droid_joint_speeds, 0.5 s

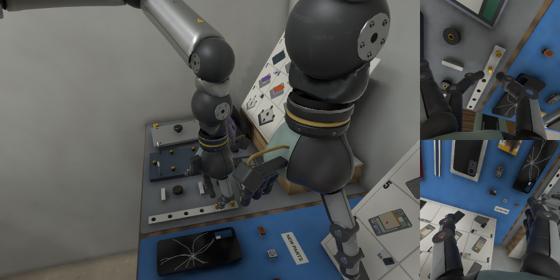R joints 120 46 -124 133 -68 8 82, 398 -221 193, 0 0 -100, 0 100 0, 126, tips 0 -75 145, 23 74 147, 0 74 147, -23 74 147. L joints 90 9 -116 102 -65 -5 -92, 426 6 43, 0 0 -100, -7 -100 0, 21, tips 0 20 145, 23 -102 130, 0 -18 147, -23 -102 129. Torso joints 756. Base. Camera 188 -349 464, 46 71 -53, 82 -57 -5

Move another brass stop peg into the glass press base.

[0.00, 0.00, 0.00, 0.00, 0.00, 0.00, 0.00, 0.00, 0.000, 0.000, 0.000, 0.000, 0.000, 0.000, 0.000, 0.000, 0.000, 0.000, 0.000, 0.000, -0.05, -0.03, -0.03, -0.07, 0.03, -0.01, -0.06, 0.90, 0.000, -0.010, -0.002, 0.000, 0.000, 0.000, 0.000, 0.015, -0.005, 0.000, 0.004, 0.002, 0.000, 0.000, 0.000, 0.000]
